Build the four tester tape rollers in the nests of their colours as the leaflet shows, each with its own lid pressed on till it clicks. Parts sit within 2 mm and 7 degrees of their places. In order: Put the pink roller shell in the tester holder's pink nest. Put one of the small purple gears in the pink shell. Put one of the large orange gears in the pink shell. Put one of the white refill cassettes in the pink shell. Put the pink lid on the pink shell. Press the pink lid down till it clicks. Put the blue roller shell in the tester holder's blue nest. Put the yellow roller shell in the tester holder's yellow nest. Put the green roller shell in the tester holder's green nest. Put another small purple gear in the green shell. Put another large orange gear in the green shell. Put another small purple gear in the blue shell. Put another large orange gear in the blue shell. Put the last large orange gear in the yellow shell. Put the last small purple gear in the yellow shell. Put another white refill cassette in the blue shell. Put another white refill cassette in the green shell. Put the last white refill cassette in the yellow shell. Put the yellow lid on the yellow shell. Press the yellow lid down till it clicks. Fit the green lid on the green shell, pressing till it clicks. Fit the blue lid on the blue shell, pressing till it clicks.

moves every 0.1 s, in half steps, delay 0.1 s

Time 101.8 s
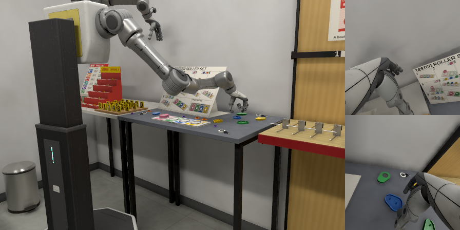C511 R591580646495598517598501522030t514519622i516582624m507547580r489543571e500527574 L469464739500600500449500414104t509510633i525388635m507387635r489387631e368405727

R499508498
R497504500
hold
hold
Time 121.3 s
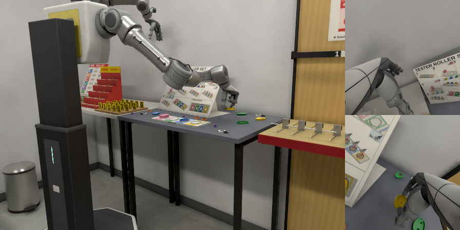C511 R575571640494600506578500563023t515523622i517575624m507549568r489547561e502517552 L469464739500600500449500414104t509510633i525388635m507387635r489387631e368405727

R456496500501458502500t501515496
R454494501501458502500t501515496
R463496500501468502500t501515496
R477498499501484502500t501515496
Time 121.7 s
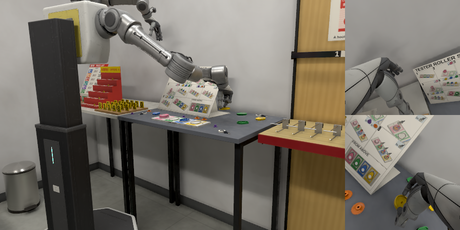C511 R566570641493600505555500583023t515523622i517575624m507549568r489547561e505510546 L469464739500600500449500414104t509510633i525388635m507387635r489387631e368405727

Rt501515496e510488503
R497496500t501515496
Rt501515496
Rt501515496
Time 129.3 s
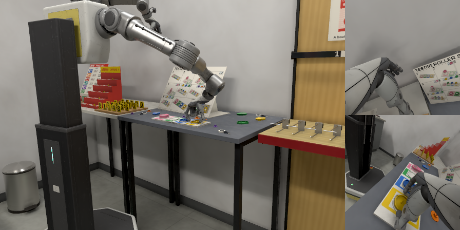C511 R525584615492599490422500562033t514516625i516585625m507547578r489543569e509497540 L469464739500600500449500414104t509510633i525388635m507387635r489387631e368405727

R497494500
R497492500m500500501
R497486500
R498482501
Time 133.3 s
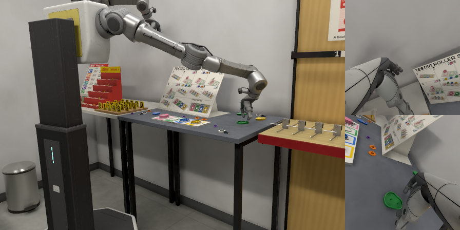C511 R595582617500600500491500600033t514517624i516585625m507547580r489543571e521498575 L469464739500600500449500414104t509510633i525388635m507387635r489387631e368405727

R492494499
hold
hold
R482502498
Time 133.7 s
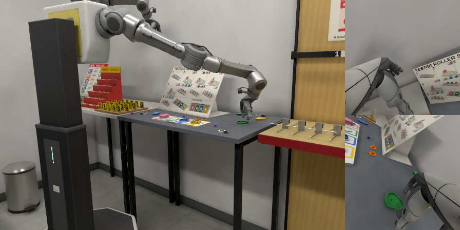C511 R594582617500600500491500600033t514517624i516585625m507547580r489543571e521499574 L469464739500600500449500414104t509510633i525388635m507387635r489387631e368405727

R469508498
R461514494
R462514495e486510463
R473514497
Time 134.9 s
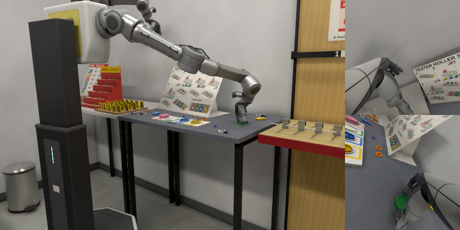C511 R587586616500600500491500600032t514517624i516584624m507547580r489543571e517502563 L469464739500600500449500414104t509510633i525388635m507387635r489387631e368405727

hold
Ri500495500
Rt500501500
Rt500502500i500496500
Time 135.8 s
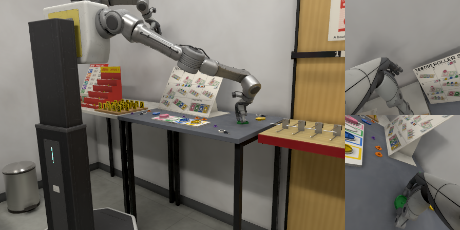C511 R587586616500600500491500600022t515522622i517574623m507547579r489543571e517502563 L469464739500600500449500414104t509510633i525388635m507387635r489387631e368405727

Ri501495499m500500497r500500497
Rt501508499i501494498m500500497r500500497
Rt501509498i501492497m500500497r500501497
Rt501510498m500500497
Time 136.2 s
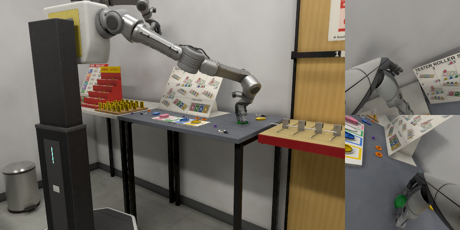C511 R587586616500600500491500600022t515522622i518574624m507547575r489544567e517502563 L469464739500600500449500414104t509510633i525388635m507387635r489387631e368405727

Rt501510498i501491497r500501498
R496496498t501511498i502490497m500501498r500501498
Rt501512497i502489496m500501498r500501498
R497494500t501513497i502488496m500501498r500501498
R496492501t501513497m500500498
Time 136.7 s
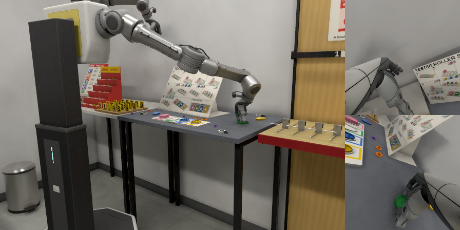C511 R587586616500600500491500600022t515523623i518574624m507548572r489545564e517502563 L469464739500600500449500414104t509510633i525388635m507387635r489387631e368405727

R496486501t501514497i501487495m500500498r500500498
R496480498t502515496i502486494r500500498
R496474498t501515496m500501498
R494474499t501515496r500501499
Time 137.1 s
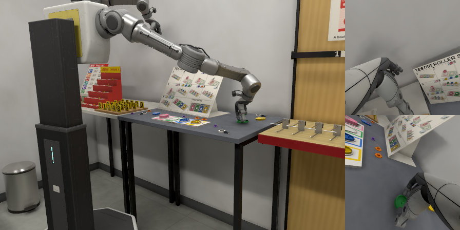C511 R587584616500600500491500600022t515523623i517574624m507548570r489546561e517501562 L469464739500600500449500414104t509510633i525388635m507387635r489387631e368405727

R497476500t501515496
R497480500t502515496
R497488500t502515496
Rt502515496
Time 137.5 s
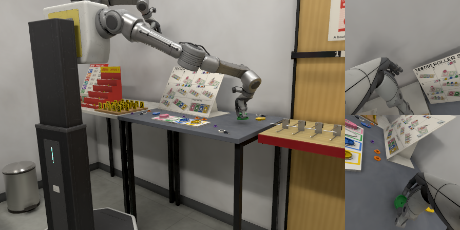C511 R587580616500600500491500600023t515523623i518574624m507549568r489547560e517499559 L469464739500600500449500414104t509510633i525388635m507387635r489387631e368405727

Rt502515496
hold
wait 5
R497492500
R493486500500498500500
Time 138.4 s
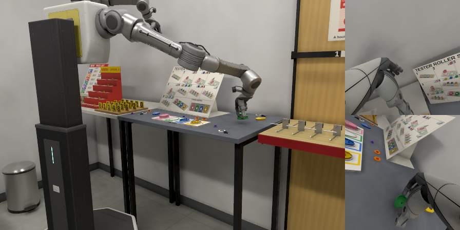C511 R587580616500600500491500600023t515523622i518574624m507549568r489547560e518499559 L469464739500600500449500414104t509510633i525388635m507387635r489387631e368405727

R476480505500494500500
R454476511502490499500
R424474518502484499500
R399476524500478500500e485482445
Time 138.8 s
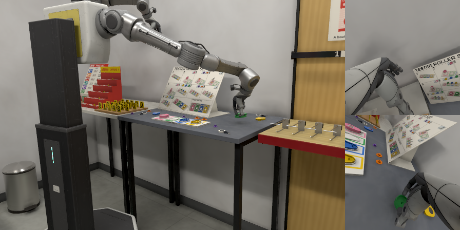C511 R583577618500600500488500599023t515523622i518574624m507549568r489547560e516497554 L469464739500600500449500414104t509510633i525388635m507387635r489387631e368405727

R381480529500474500500
R374482534501472502500
R368484536501472502500
R368486536501472502500
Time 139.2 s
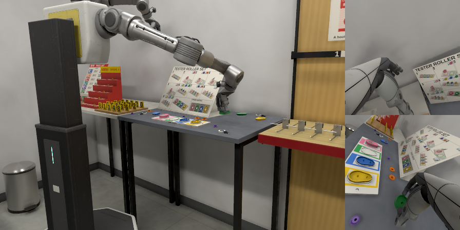C511 R561573623501600500471501596023t515523622i518574624m507549568r489547560e513493541 L469464739500600500450500414104t509510633i525388635m507387635r489387631e368405727

R368490536501472502500
R370492535500472503500
R370498535500472503500
R368506536500472503500
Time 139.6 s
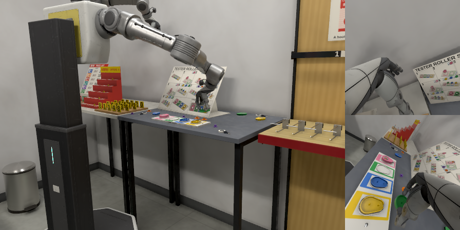C511 R534571631501600500453501588023t515523622i518574624m507549568r489547560e510492537 L469464739500600500449500414104t509510633i525388635m507387635r489387631e368405727

R371514536501472504500
R377520535499472506500
R395524529498476504500
R416526524500482503500
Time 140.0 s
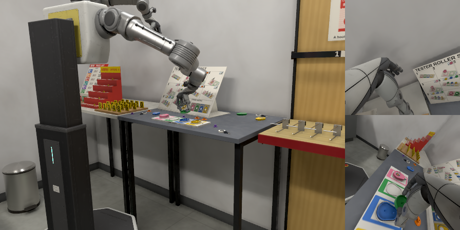C511 R508574638499600499436501577023t515523622i518574624m507549568r489547560e509498539 L469464739500600500449500414104t509510633i525388635m507387635r489387631e368405727

R443526514501488502500
R467524506500494500500
R484518502
R496512501
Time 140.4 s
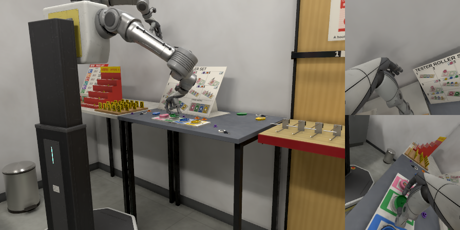C511 R495580641499600498429500570023t515523622i518574624m507549568r489547560e507505543 L469464739500600500449500414104t509510633i525388635m507387635r489387631e369405727

hold
hold
hold
hold
hold
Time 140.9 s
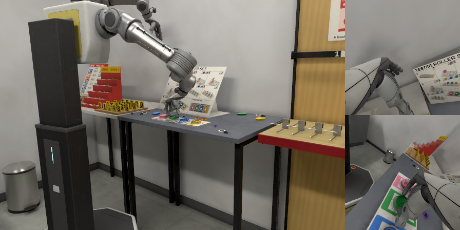C511 R495581641499600498429500570023t515523622i518574624m507549568r489547560e507506544 L469464739500600500449500414104t509510633i525388635m507387635r489387631e369405727

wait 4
R497500500
R497502500500502500500
R497506500
R497508500
R497508500
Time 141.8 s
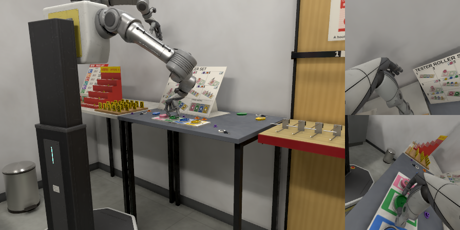C511 R495582642498600498430500571023t515523622i518574624m507549568r489547560e506507544 L469464739500600500449500414104t509510633i525388635m507387635r489387631e368405727

R497506500
hold
hold
hold
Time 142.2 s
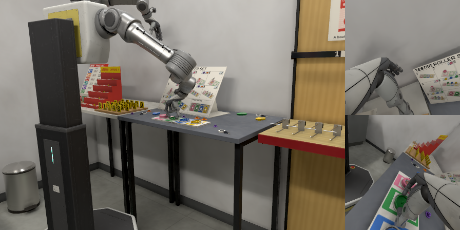C511 R495584642498600498430500571023t515523622i518574623m507549568r489547560e506507544 L469464739500600500449500414104t509510633i525388635m507387635r489387631e369405727

hold
Rt502512498i501489497
Rt501504499i500496499
Rt500499500i500501500
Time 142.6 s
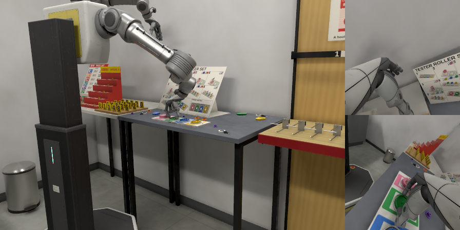C511 R495584642498600498430500571023t515522622i518574624m507549568r489547560e506508544 L469464739500600500449500414104t509510633i525388635m507387635r489387631e369405727

hold
Rt500499500i500502500
Rt500498500
Rt499496500i499504500
Rt499494504i499508502m500499503r500499503
Rt499496503m500499506r500499506
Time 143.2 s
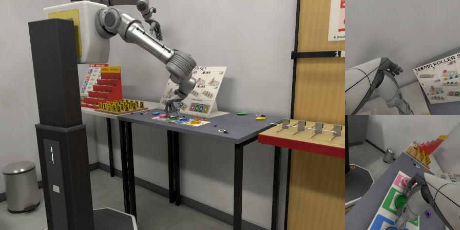C511 R495584642498600498430500571027t515520622i518577623m507549568r489547560e506508544 L469464739500600500449500414104t509510633i525388635m507387635r489387631e369405727

Rt500499501m500500506r500499506
Rm500500507r500499506
Rm500499506r500498505
hold
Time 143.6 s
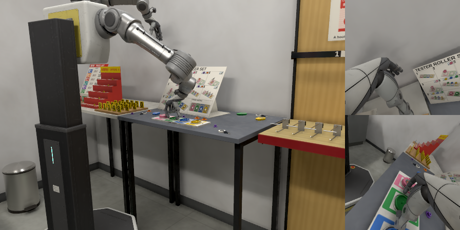C511 R495584642498600498430500571033t514517625i517584625m507548575r489545567e506508544 L469464739500600500449500414104t509510633i525388635m507387635r489387631e369405727

R497496500m500500502r500499502
R497492500
R497486500i499501500
R497480500m500500501
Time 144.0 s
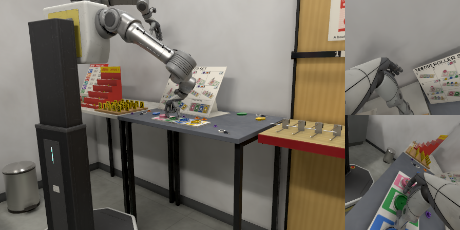C511 R495584642498600498430500571032t514517624i517584625m507547580r489543571e506507544 L469464739500600500449500414104t509510633i525388635m507387635r489387631e369405727

R502474503
R507472507
R507474510
R506480508
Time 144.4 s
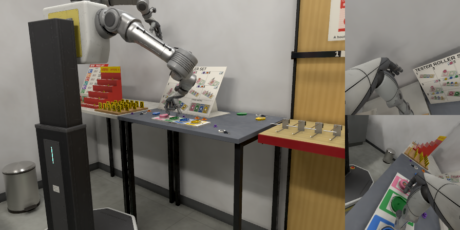C511 R496579642499600498430501571033t514517624i516585625m507547580r489543571e508505544 L469464739500600500449500414104t509510633i525388635m507387635r489387631e369405727

R502486503
hold
R497496500
hold
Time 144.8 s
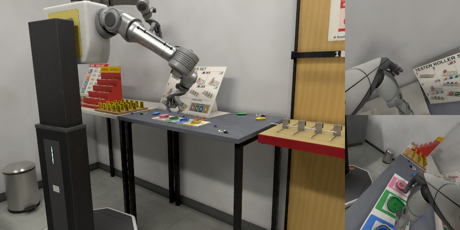C511 R497576643499600498430500571033t514517624i516585625m507547580r489543571e509504545 L469464739500600500449500414104t509510633i525388635m507387635r489387631e369405727

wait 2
R490496507500502500500t501503498i501496498
R478492518500506500500t501506498i501493498
R457486536498514501500t501509498i501490499
R439480552500520503500t502509499i501495500
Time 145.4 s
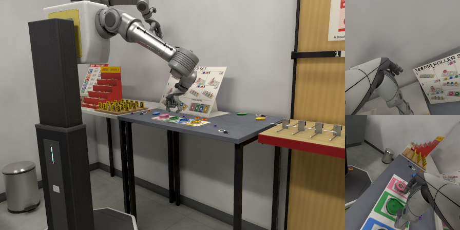C511 R495576645498600498431500572028t515520623i517581624m507547580r489543571e508505546 L469464739500600500449500414104t509510633i525388635m507387635r489387631e368405727

R417476570498528504500t501506500i501495500
R405476581498532504500t499497500i500497499m500500499
R401480589498534504500t500499500i500499500m499500500e441596572
R401486591500532503500t500501500i500499500e428598582
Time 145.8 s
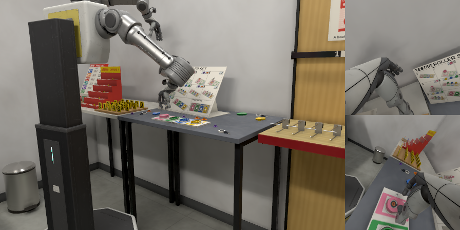C511 R480572658495600496445500584017t516527622i518573623m507547580r489543571e503517554 L469464739500600500449500414104t509510633i525388635m507387635r489387631e368405727

R401492591500532503500t501508499i501494499m500500498r500500499e420594590
R401498591500534503500t500501500i500499500m501500500r500500501
R400506590500534503500t500501500m500500501
R398510588501534504500r500500501
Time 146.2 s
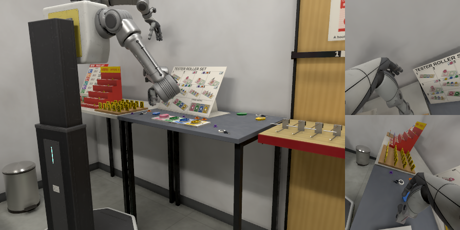C511 R460570677491600496467501594012t516530622i518570623m507547579r489543571e487536571 L469464739500600500449500414104t509510633i525388635m507387635r489387631e369405727

R398518584501534504500
R401524579500532503500
R412530566501528502500
R429532552501524502500e441514545
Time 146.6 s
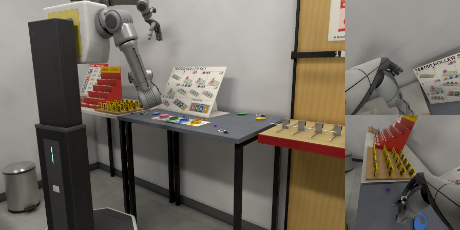C511 R440574695487599498490501599014t516529622i518572623m506547581r489543572e465548588 L469464739500600500449500414104t509510633i525388635m507387635r489387631e369405727

R452532532501516502500e475504528
R476528518503508500500e503498515
R491522504e516496505
R499514498e522494504
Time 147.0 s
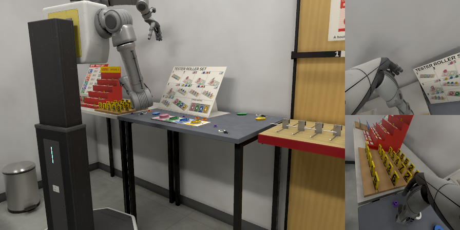C511 R430579703485599500502501600014t516529622i518572623m506547581r489543572e457549595 L468464740500600500449500414104t509510633i525388635m507387635r489387631e369405727

R500508497500500500500e515496504
hold
hold
hold
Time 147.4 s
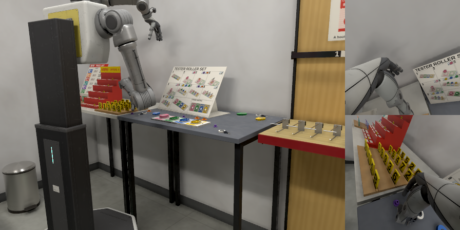C511 R429582703485599500503500600014t516529622i518572623m506547581r489543572e460549595 L469464739500600500449500414104t509510633i525388635m507387635r489387631e369405727

hold
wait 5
R495506496
R490514497
R486520498
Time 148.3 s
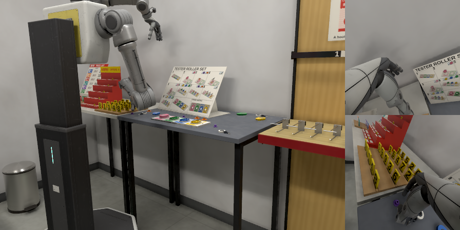C511 R429582703485599500503500600014t516529622i518572623m506547581r489543572e460549595 L468464740500600500449500414104t509510633i525388635m507387635r489387631e369405727

R484522499
R489520498
R494514499
R499508498
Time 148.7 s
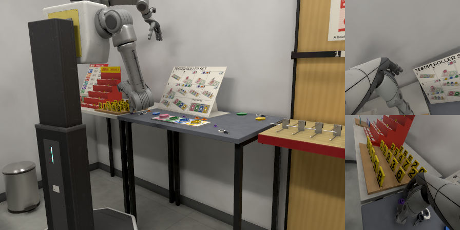C511 R427587703485599500503500600014t516529622i518572623m506547581r489543572e457549594 L468464740500600500449500414104t509510633i525388635m507387635r489387631e369405727

R499504498
R499502498
hold
Rt500499500
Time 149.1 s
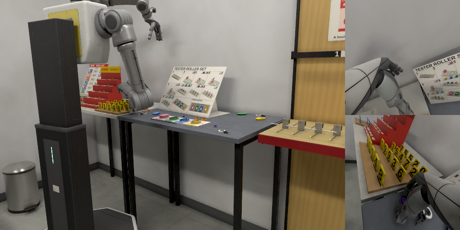C511 R427588703485599501503500600014t516529622i518572623m506547581r489543572e457550594 L468464739500600500449500414104t509510633i525388635m507387635r489387631e369405727

Ri500501501
Rt500501501i500499501
Rt501504501i500496501
hold
Rt501505500i500495500
R499502498t501506500i501495500
Rt501506500i501495500
